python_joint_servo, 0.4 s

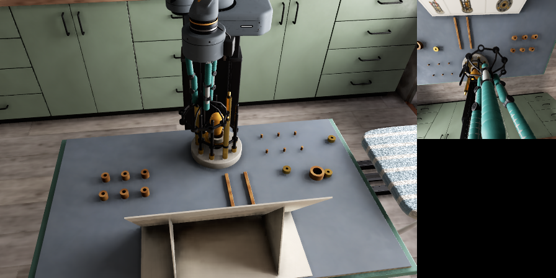R joints 41 -51 23 107 -16 57 -51, 526 -46 290, 2 0 -100, 71 -71 1, 31. Torso joints 880. Base. Camera 1279 -61 863, -72 3 -69, 3 100 1
arm.servo_j([0.716, -0.883, 0.406, 1.861, -0.272, 1.001, -0.884])
arm.gripper.move(0.031)
torso.move(0.880)
base.move(0.000, 0.000, 0.000)

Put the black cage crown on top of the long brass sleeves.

arm.servo_j([0.707, -1.038, 0.199, 2.104, -0.262, 0.979, -0.827])
arm.gripper.move(0.023)
